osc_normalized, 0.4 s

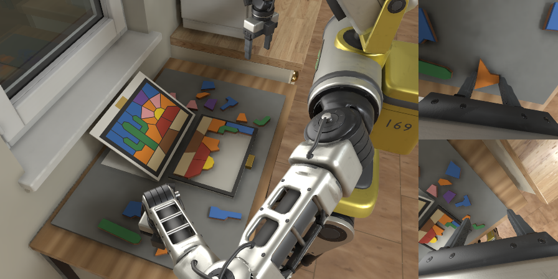R 300 -329 201, 0 0 -100, -50 -87 0, 81. L 345 331 29, 0 0 -100, -100 -2 0, 49. Base. Camera 132 637 839, 22 -63 -75, -94 -33 0

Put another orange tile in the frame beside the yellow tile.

[0.000, 0.000, 0.000, 0.000, 0.000, 0.000, -0.47, -0.005, -0.043, 0.124, -0.001, 0.001, 0.027, 0.16, 0.000, 0.000, 0.000]
